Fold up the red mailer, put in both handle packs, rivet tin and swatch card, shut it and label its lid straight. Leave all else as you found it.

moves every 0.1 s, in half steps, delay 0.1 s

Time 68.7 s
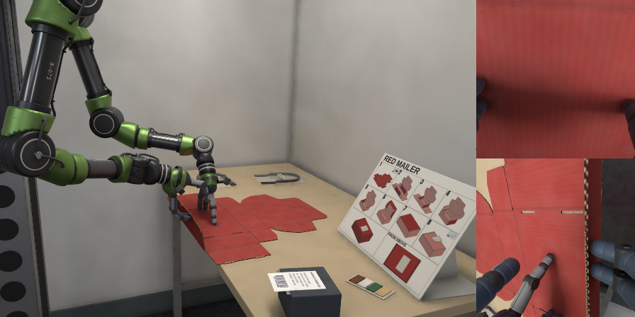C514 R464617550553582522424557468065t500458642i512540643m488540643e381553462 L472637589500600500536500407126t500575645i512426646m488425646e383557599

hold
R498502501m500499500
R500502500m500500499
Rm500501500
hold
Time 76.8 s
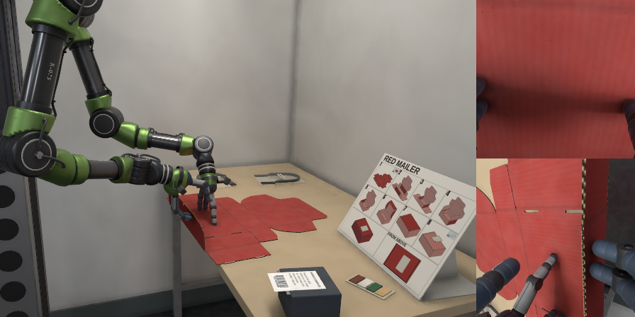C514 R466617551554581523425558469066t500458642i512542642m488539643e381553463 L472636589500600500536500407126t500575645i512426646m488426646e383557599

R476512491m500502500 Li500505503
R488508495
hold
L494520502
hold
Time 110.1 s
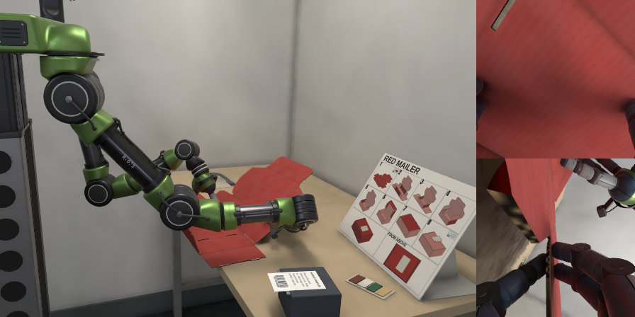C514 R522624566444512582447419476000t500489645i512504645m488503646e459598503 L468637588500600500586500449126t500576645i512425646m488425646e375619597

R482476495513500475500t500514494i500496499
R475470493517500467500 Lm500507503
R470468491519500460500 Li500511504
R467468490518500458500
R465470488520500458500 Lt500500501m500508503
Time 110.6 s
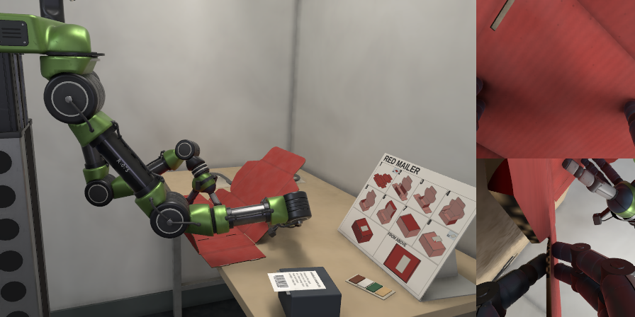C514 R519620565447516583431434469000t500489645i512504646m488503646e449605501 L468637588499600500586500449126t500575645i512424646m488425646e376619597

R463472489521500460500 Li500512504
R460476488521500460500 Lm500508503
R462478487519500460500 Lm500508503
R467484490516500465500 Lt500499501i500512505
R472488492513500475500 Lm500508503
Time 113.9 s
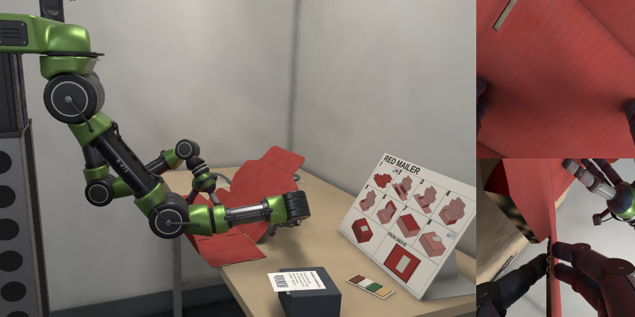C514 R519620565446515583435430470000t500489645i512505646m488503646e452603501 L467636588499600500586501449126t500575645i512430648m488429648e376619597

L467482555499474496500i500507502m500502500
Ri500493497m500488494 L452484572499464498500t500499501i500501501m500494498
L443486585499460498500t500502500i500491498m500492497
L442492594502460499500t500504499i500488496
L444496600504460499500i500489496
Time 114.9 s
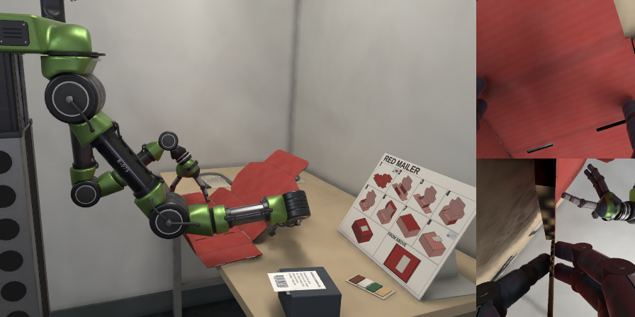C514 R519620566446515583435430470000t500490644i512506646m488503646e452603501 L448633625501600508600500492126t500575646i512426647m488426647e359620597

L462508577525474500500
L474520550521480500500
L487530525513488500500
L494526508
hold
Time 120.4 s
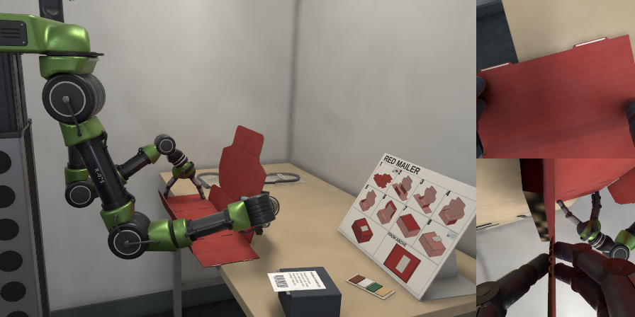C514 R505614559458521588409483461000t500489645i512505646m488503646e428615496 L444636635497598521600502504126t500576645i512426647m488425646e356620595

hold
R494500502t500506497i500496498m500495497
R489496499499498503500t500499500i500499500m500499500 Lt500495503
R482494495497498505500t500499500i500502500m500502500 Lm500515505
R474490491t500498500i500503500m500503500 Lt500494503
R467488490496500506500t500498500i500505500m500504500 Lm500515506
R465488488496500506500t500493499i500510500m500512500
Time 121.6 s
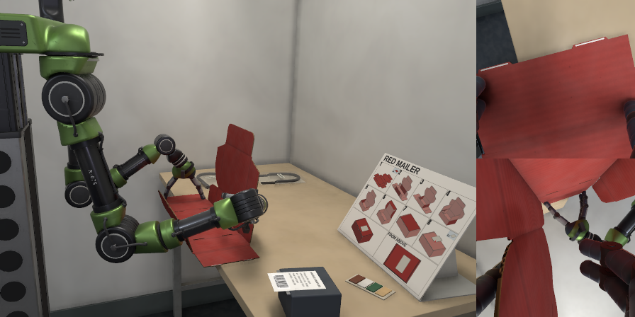C514 R494611554457522588410478462073t500447643i512537646m488537647e419618495 L444636635497598521600502504126t500576646i512426647m488425646e356620595

R463504484500498487500t500494499 Lm500517505
R463506484500498487500t500502501i500502500
R465506484501500489500t500507502
R465508484501500489500t500510502 Lt500493502m500518505
R467510483501500491500t500512502
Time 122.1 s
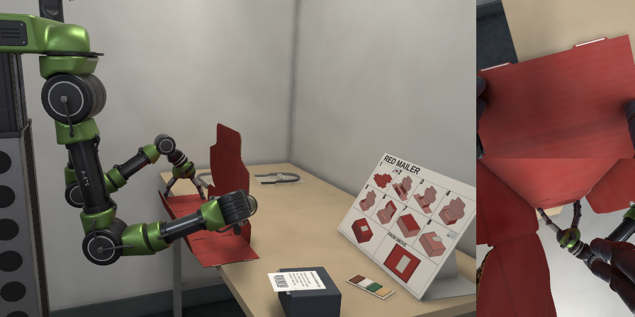C514 R488612551459525587409485461083t500441643i512541647m488541646e413619494 L444636635497598521600502504126t500576645i512426647m488425646e356620595

R467514481501498491500t500513502
R469516481499498492500t500512502 Lt500492503
R469518481500500494500t500511501
R469520483501500496500t500509501 Lt500492504
R472518486501500497500 Lm500519506
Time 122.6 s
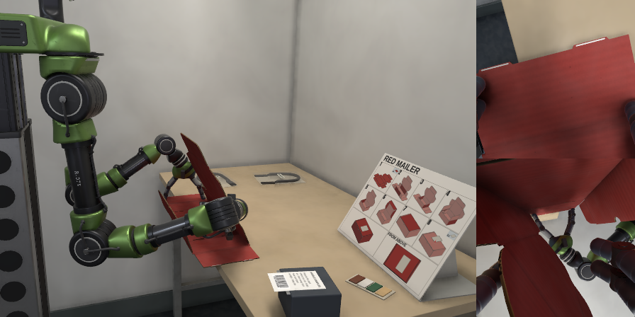C514 R481615546460527588408492461069t500455645i512541646m488541646e403620494 L444636635497598521600502504126t500576645i512426647m488425646e356620596

R477516488501500497500 Lt500491504
R486510494
R491506499
Rt500502500
R498502501 Lt500491504m500520506
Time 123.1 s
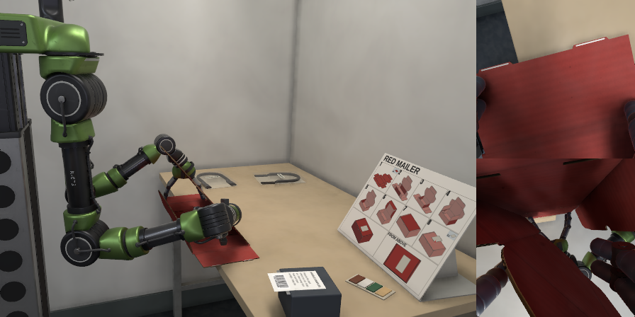C514 R478617545461527588408493461067t500457646i512541646m488541646e399620494 L444636635497598521600502504126t500576645i512426647m488425646e356620595

Rt500501500
Lt500490504
Rt500500499
hold
Rt500500499 Lm500521506
hold
Rt500500501
Rt500500501
Lt500490503
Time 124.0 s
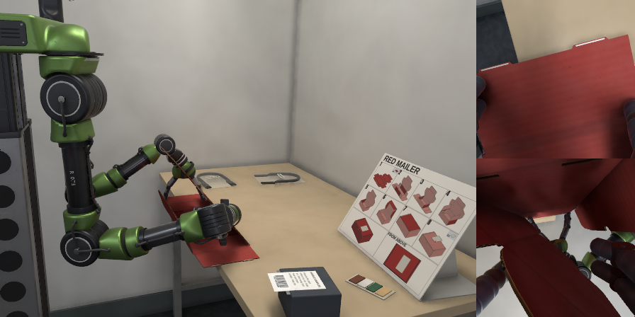C514 R477617544461527588408493461069t500455646i512541646m488541646e399620494 L444636635497598521600502504126t500576645i512426647m488425646e356620595

Lm500522506
R499500503t500500499 Lt500489503
R494502502499502503500
R489502499 Lt500489504
R487504498497502503500
R487504498497502503500t500501501 Lm500523507
R489506497 Lt500489505
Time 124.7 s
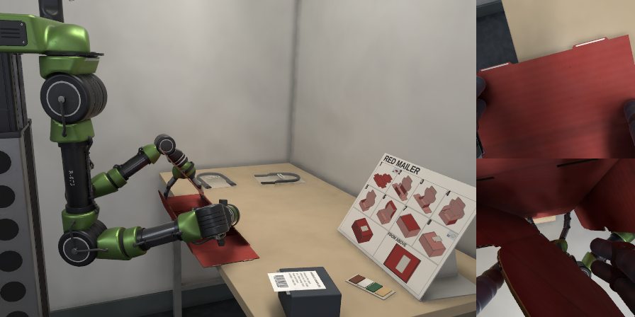C514 R476618544461528588408492462070t500453645i512541646m488541646e397620494 L444636635497598521600502504126t500576645i512426647m488425646e356620595

R489508499
R489508499t500503500
R489510499 Lm500523506
R489510499 Lt500488504m500524506
R491510499500500500500t500504500
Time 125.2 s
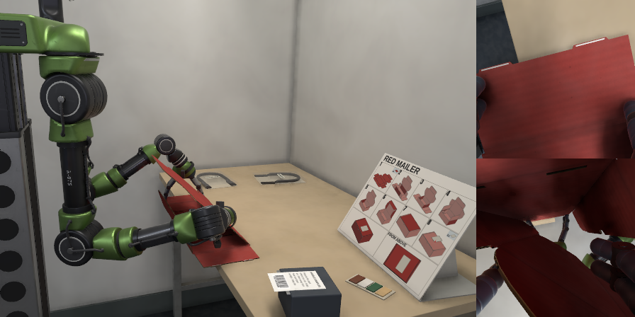C514 R474619543462528588408491463071t500453646i512541646m488541646e395620494 L444636635497598521600502504126t500576646i512426647m488425647e356620595

R491512499
R491512499t500505500
R489514499
R501498504500500500500t500504500i500499500m500499500
Rt500509500i500494500m500494500 Lm500525506
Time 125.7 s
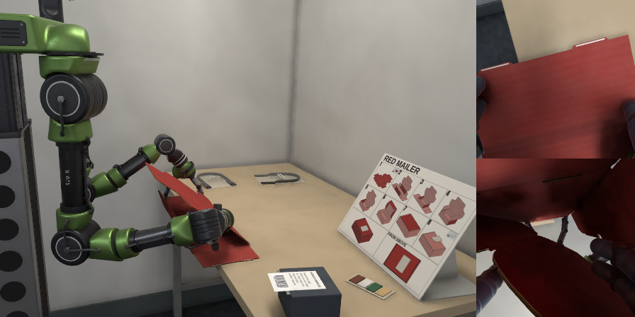C514 R473621543462527588408492463072t500452645i512541646m488541646e393620494 L444636635497598521600502504126t500575645i512426647m488425646e356620595

Rt500515499i500490499m500490499
Rt500517499i500488499m500488499
Rt500514498
Rt500517497i500489498m500488498
Rt500513498i500493499m500492499
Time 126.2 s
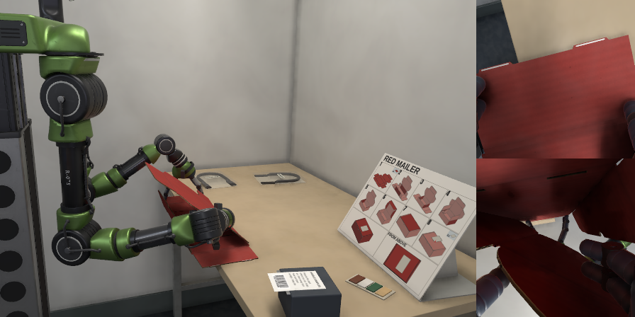C514 R473620543462527589407492463051t500462645i512530646m488530646e394620494 L444636635497598521600502504126t500575645i512426647m488425646e356620595

Rt500508499i500497500m500497500
Rt500503500i500502501m500502501 Lm500526507
Rt500501500i500504501m500504501
Rt500499501i500504501m500504501 Lt500487505
R504496505i500504501
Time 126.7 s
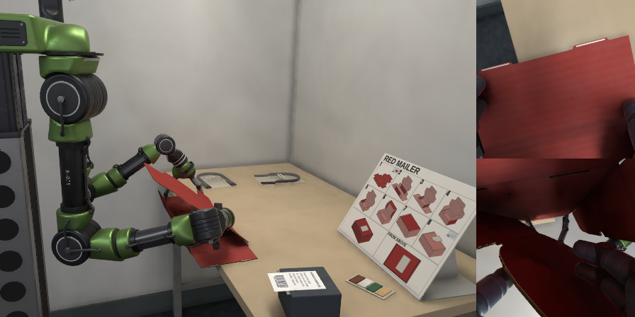C514 R473620543462527589407493463043t500466645i512525645m488526645e394620494 L444636635497598521600502503126t500575645i512426647m488425646e356620595

R511488509497500503500t500499501m500503501
R526476517
R539470523496500506500
R551466528496500508500i500501500
R557470528497500509500t500498500i500508500m500507500 Lm500527507
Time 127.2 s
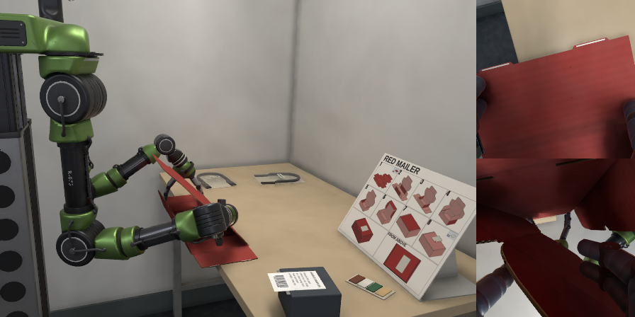C514 R477617545462528588408491463048t500464646i512529646m488530647e398620494 L444636635497598521600502504126t500575646i512426647m488425646e356620595

R562474529498502513500t500493500i500512500m500511500 Lm500527506
R484508497501500497500t500492500
Rt500493499
Rt500496499m500503500 Lt500487504
Lm500528507
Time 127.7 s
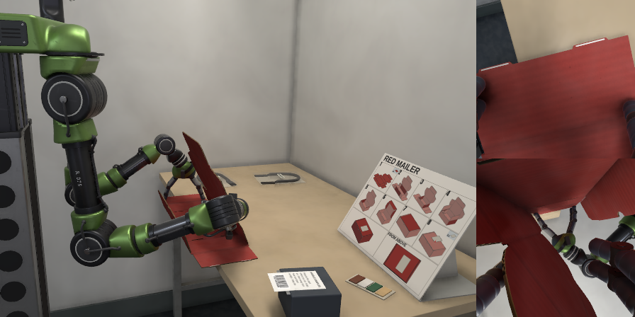C514 R480615546461527588408489463068t500455645i512540646m488540647e402620494 L444636635498598521600502504126t500575646i512426647m488426646e356620595

R498502501t500501500
Rt500503500
R508498504
R516492510499500503500t500504500
R531488517499500504500t500504501
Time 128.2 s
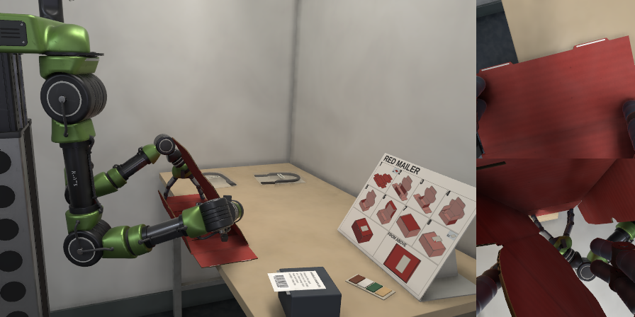C514 R480615546461527588408489463069t500455645i512541646m488541647e402620494 L444636635497598521600502504126t500575645i512426647m488426646e356620595

R543484524499502509500t500504501
R553484527498502513500
R557486526495502518500 Lm500528507
R560490525493502523500 Lt500488504
R560492523492502528500
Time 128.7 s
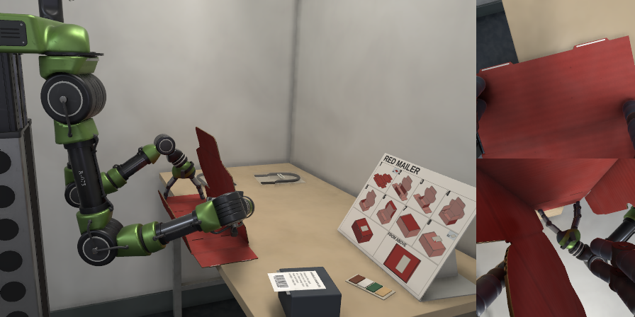C514 R489612550460525588409481464065t500459646i512541646m488541647e415619494 L444636635497598521600502504126t500575645i512426647m488426646e356620595

R559496521489500531500t500499500
R557500520486500534500
R556504518486500534500 Lt500489505
R555508516485502532500
R550512511488502527500
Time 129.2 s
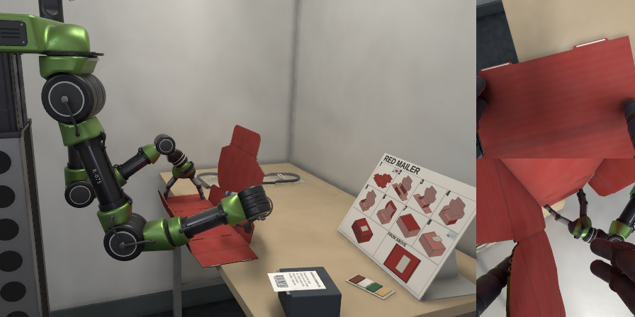C514 R501612554454522586416458466066t500458646i512541646m488541647e430615496 L444636635497598521600502504126t500575646i512426647m488426646e356620595

R540514508492500520500 Lt500489504m500528507
R527512504495500510500
R514506504497500505500
Lt500490503
hold
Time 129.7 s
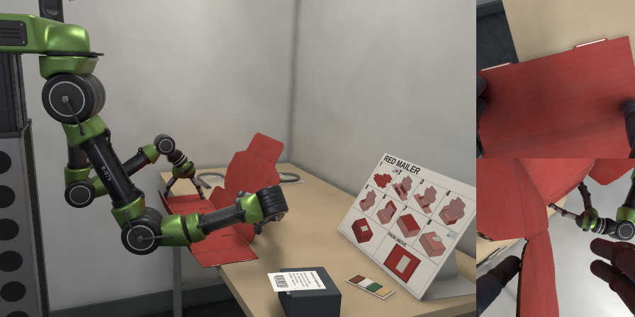C514 R508614555452520585421447468066t500458646i512541646m488541647e437612496 L444636635498598521600502504126t500574646i512426647m488426646e356620595

Lm500529508
hold
Lm500529507
hold
Lt500490503
hold
R499502504
R501502504 Lm500528506
Lt500490504
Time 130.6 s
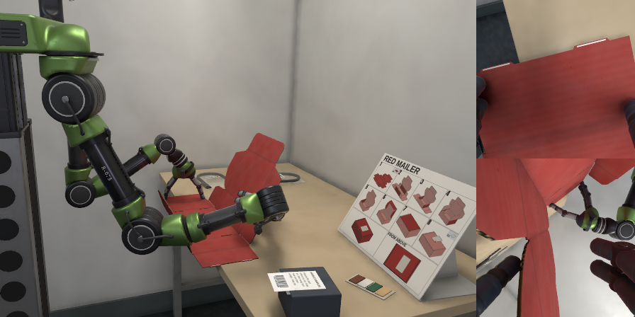C514 R508614555452520585421447468066t500458646i512541646m488541647e437612496 L444636635497598521600502505126t500575645i512426647m488426647e356620596

R501502504
Lm500528506
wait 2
R505500488496504493500
R507502470493506485500 Lm500528506
R512510452488510475500 Lt500490504
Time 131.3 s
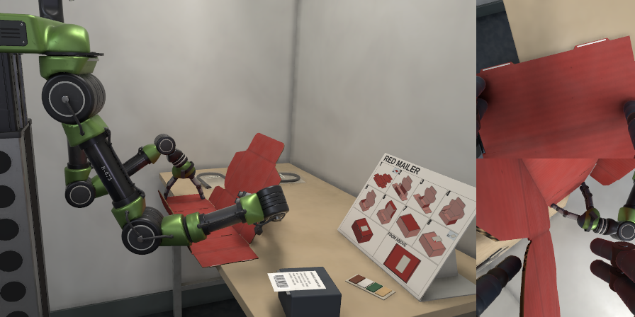C514 R509614553454523586419449470066t500458646i512541646m488541647e436612496 L444636635497598521600502505126t500575645i512426647m488426647e356620595

R510518440485512467500
R504530442481508462500
R496542447481502462500
R486554456482496464500
R478562465483492466500
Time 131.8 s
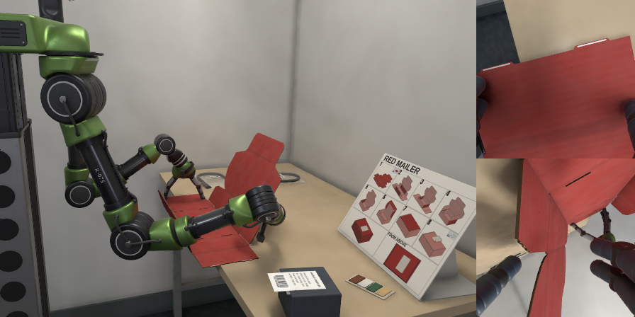C514 R509620542465541584408466479066t500458646i512541646m488541647e431614493 L444636635497598521600502505126t500575645i512426647m488426647e356620595

R476558476487492473500 Lm500527505
R479548488489492480500
R487530494 Lm500527506
Lt500489504
hold
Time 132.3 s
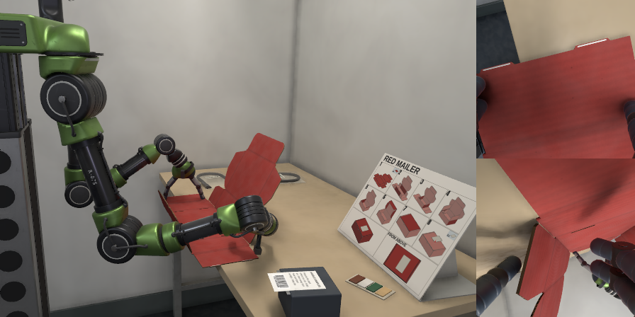C514 R506630538469553579405479476066t500458646i512541646m488541647e423617493 L444636635497598521600502505126t500575645i512426647m488426646e356620595

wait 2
R492496501 Lm500527507
R485492499
R473486494
R464482493
R458480493
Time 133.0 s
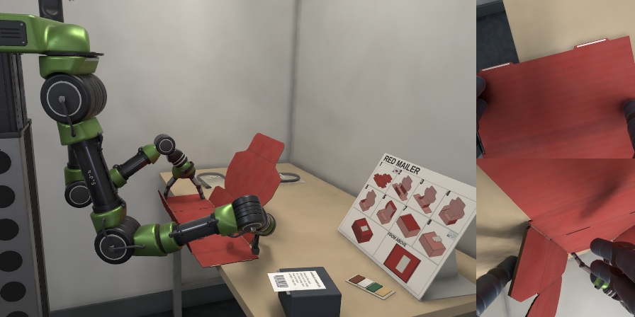C514 R503629537469553579405479476066t500458646i512541646m488541647e421617493 L444636635497598521600502505126t500575646i512426647m488426646e356620595

R455482496
R453486498 Lm500527507
R452488501
R452488507t500502499
R452488513 Lt500490504
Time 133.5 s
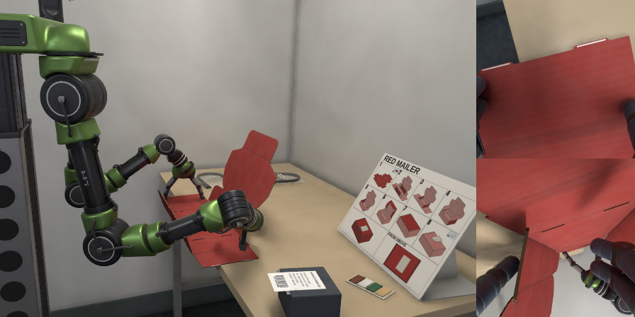C514 R493625536469553579405479477067t500457646i512541646m488541647e412619493 L444636635497598521600502505126t500575646i512426647m488426647e356620595

R454486521
R458484526 Lm500527507
R464484532t500502500
R472484538
R481484544
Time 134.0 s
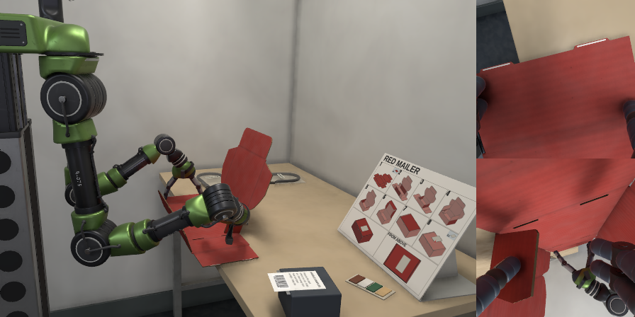C514 R485623539469553579405479477066t500457645i512541646m488541647e406620494 L444636635497598521600502505126t500575646i512426647m488426647e356620595

R486486549
R491488551
R494494552t500501501
R500498552
R504500553
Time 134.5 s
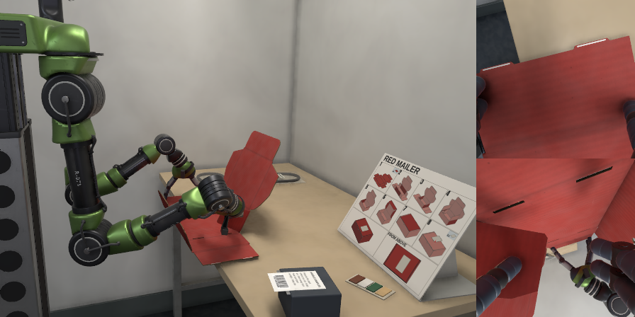C514 R482620548469553579405479476065t500459645i512541646m488541647e404620494 L444636635497598521600502505126t500575646i512426647m488426647e356620595

R510504551
R513506548
R515508539t500499500
R514508531 Lm500526506
Lt500490503
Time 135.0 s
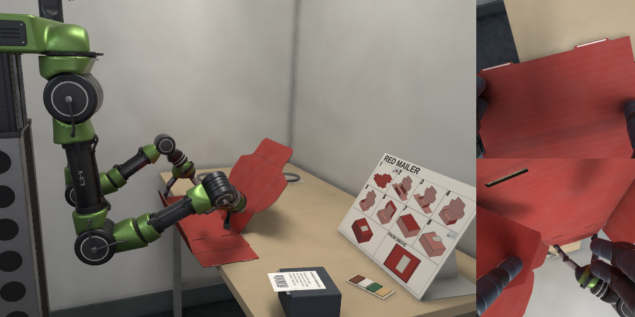C514 R484621559468553579405479476065t500459646i512541646m488541647e407620495 L444636635497598521600502505126t500575646i512426647m488426647e356620595

hold
hold
Rt500499499
hold
Rt500498499
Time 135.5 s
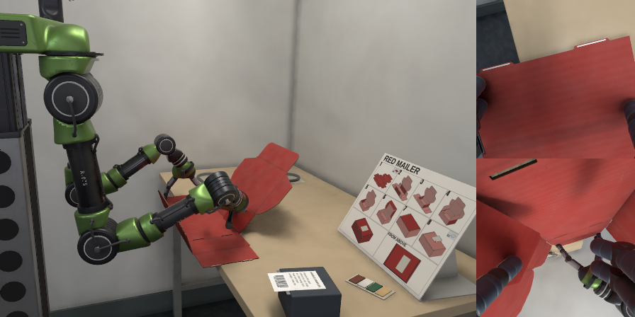C514 R485621560469553579405479476065t500459646i512541646m488541647e408620496 L444636635497598521600502505126t500575645i512426647m488426647e356620596

Rt500498500
Lt500490504
hold
hold
R502502506
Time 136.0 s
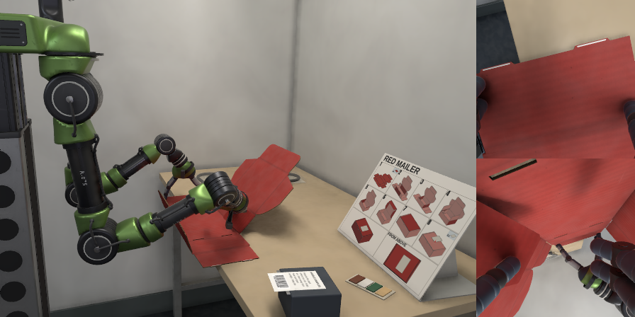C514 R485621560469553579405479476067t500457645i512541646m488541647e408620496 L444636635497598521600502505126t500575645i512426647m488426647e356620596

R503504510
R505506515499498498500t500500501 Lm500525506
R506508517 Lt500490504
R508510518
R507510517
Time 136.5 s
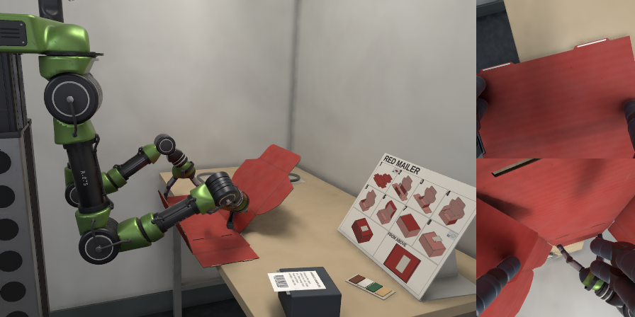C514 R486622562469554578405480476066t500458646i512541646m488541647e409619496 L444636635497598521600502505126t500575646i512426647m488426647e356620596

R507510515
R506508511
hold
R502502506t500500499
hold
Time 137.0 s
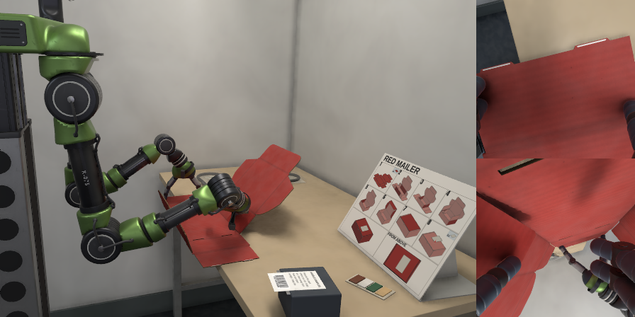C514 R487624564468554578405480476066t500458646i512541646m488541647e409619496 L444636635497598521600502505126t500575646i512426647m488426647e356620595

hold
hold
R493494492
R485488480
R479482461
R477482447t500500501
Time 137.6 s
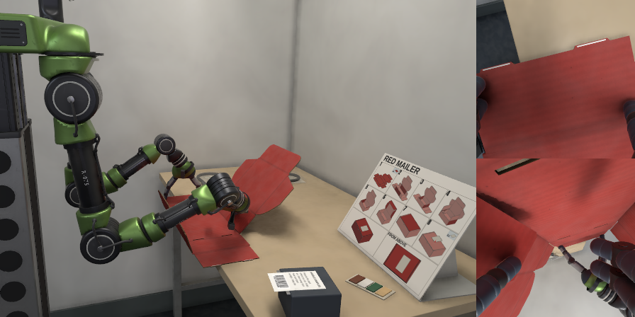C514 R486623563469554578405480476066t500458645i512541646m488541647e409619496 L444636635497598521600502505126t500575646i512426647m488426647e356620596

R480484437 Lm500524506
R488488430
R502496428 Lm500524505
R517502429
R527508433
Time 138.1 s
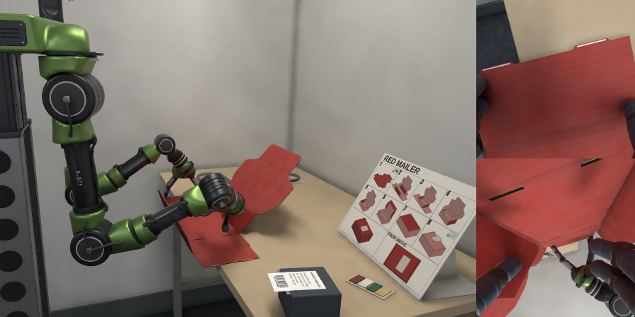C514 R483620548469553579405480476066t500458646i512541646m488541647e405620494 L444636635497598521600502505126t500575646i512426647m488426647e356620595

R532510437
R532510450 Lm500524506
R531508465
R522506483
hold
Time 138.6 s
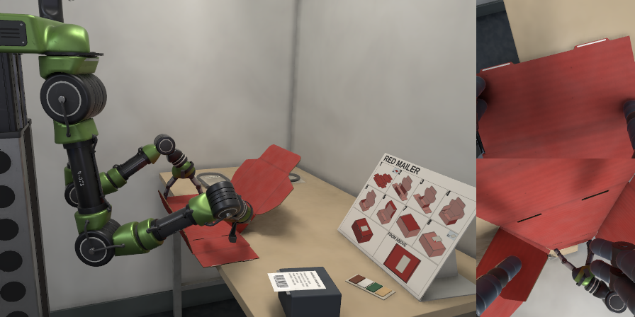C514 R489621537468553579405480476066t500458646i512541646m488541647e410619493 L444636635497598521600502505126t500575646i512426647m488426646e356620595

R504502501500500500500 Lm500524507
R501500502
hold
Lt500491503
hold
hold
hold
hold
hold
hold
hold
hold
Lt500492503
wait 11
R516500510500500506500
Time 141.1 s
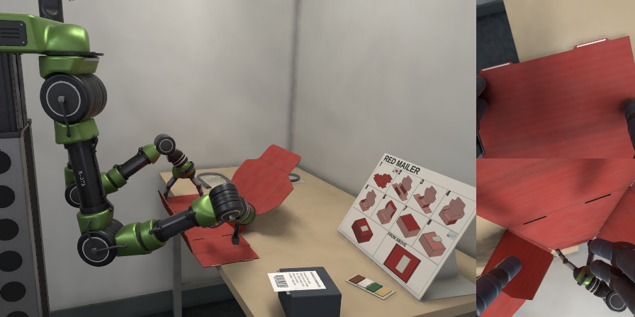C514 R490622536468553579405480475066t500458646i512541646m488541647e411619493 L444636635497598521600502505126t500575645i512426647m488426647e356620595

R534498514499500515500
R558496523498500526500
R574494529498500534500
R580494533498500540500 Lt500492504
R580494533499500542500
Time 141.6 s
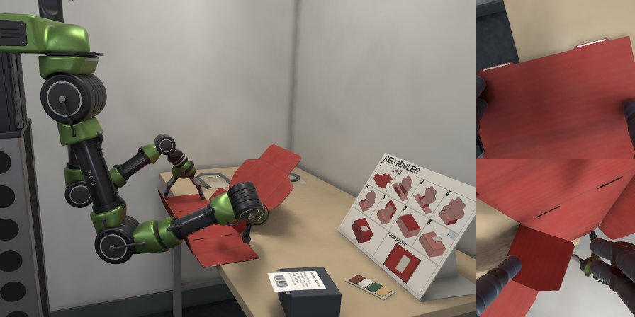C514 R499621539461548578409466475066t500458646i512541646m488541647e421617493 L444636635497598521600502505126t500575645i512426647m488426647e356620596

R573494531499498542500
R567494527499500542500
R559494525499500542500 Lt500493503
R549494522496500541500 Lt500493502
R540494521498502540500
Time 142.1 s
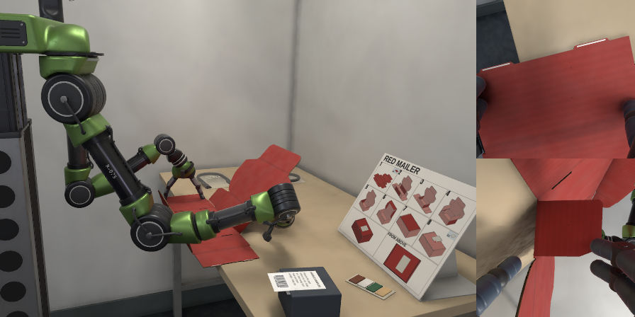C514 R513619545447533578424440474066t500458646i512541646m488541647e443609495 L444636635497598521600502505126t500575646i512426647m488426647e356620595

R529494524501504537500
R512494544507508527500
R494494565509510516500
R484496568509510508500
R482498556507510502500
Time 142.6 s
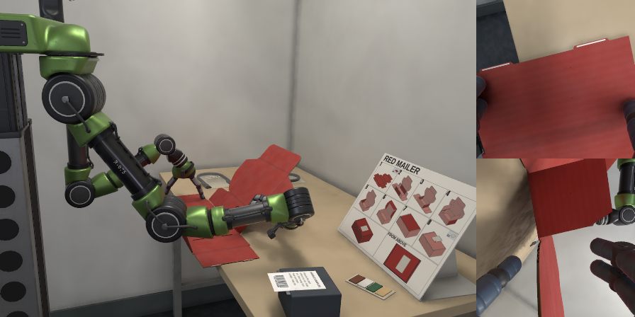C514 R517618553444519581438426475066t500458646i512541646m488541647e452604497 L444636635497598521600502505126t500575646i512426647m488426647e356620595

R488498535 Lm500524506
hold
hold
hold
hold
R494496502501500496500
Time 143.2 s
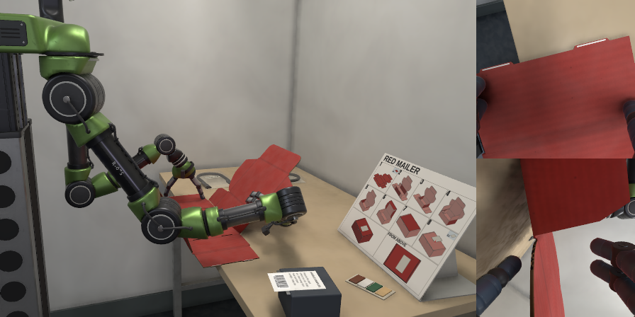C514 R515618558447517583437426475066t500458646i512541646m488541647e449606499 L444636635497598521600502505126t500575646i512426647m488426647e356620595

R487490504503500491500
R478484503507500483500 Lt500494502
R471480501510500478500
R467478496511500475500
R466480492509500476500
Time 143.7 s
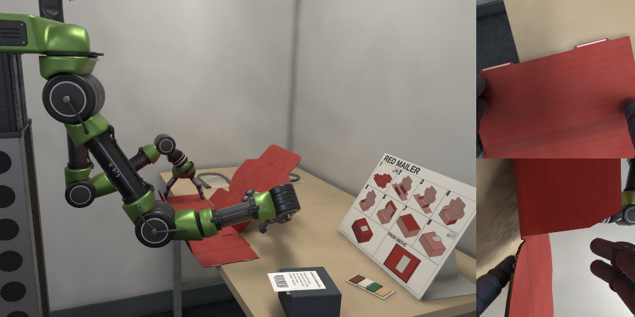C514 R512615558449519584430434472066t500458646i512541646m488541647e445608498 L444636635497598520600502505126t500575645i512426647m488426647e356620595

R465482488510500478500
R465486488508500480500t500500499
R469488489508498480500 Lt500493503
R479492492507498483500
R497500499503500495500
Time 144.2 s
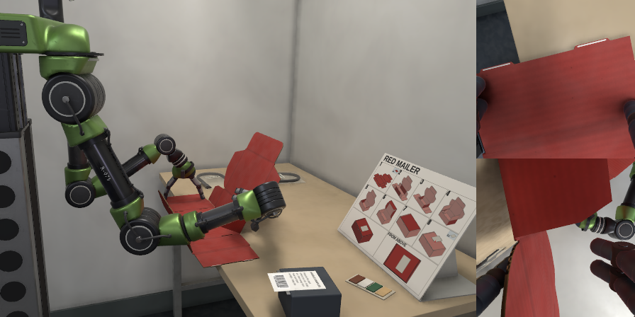C514 R505612556452521585421447469066t500457645i512541646m488541647e435613497 L444636635497598520600502505126t500575645i512426647m488426647e356620596

R516506503498500507500
R525508507495500512500 Lm500523506
R523508507
R514506506497500505500
Lt500493503
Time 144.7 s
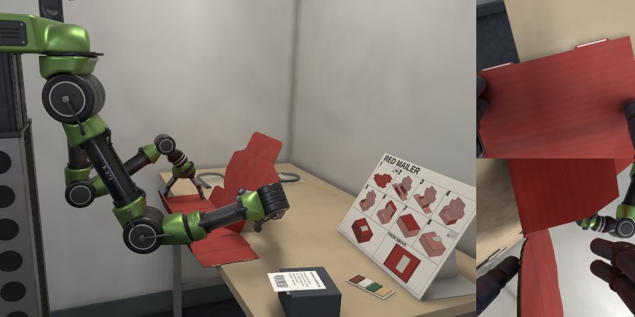C514 R508613556451520585423445469066t500458645i512541646m488541647e438612497 L444636635497598521600502505126t500575645i512426647m488426647e356620596

hold
hold
R507500481 L498510501
R516500457 L499494498498500501500m500522506
R526500424 L503478491496504499500
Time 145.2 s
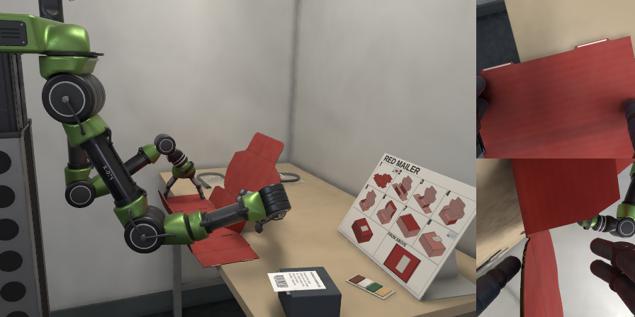C514 R509613554451520585423444469066t500458645i512541646m488541647e439611496 L444636635496598520600503505126t500575646i512426647m488430648e357620596

R529498400 L508464479493508498500
R520498393496502495500 L516464463489516497500t500498501m500509502
R509496396490506489500 L521470449485522499500t500504498m500488497
R491498413481510481500 L529482438483526499500t500506498m500481495
R472500427475512474500 L535488432481528500500t500505498m500482495
